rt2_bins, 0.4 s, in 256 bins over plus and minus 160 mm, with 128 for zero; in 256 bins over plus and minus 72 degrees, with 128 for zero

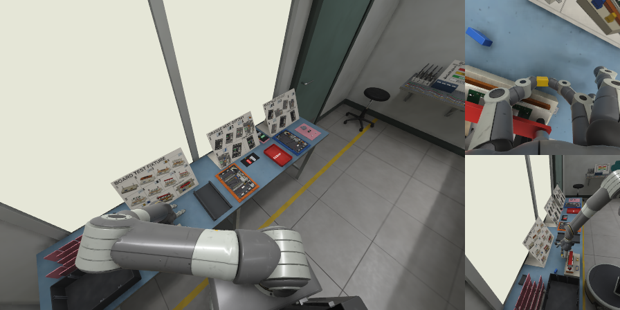R 452 396 52, 19 14 -97, 67 -74 3, 17, tips 0 -22 175, 30 103 172, 0 19 177, -30 108 170. Base. Camera 15 135 1063, 62 -19 -76, -29 -96 0

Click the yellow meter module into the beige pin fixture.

0 99 126 186 147 124 115 252 128 128 128 128 124 130 128 128 128 128 123 130 128 128 128
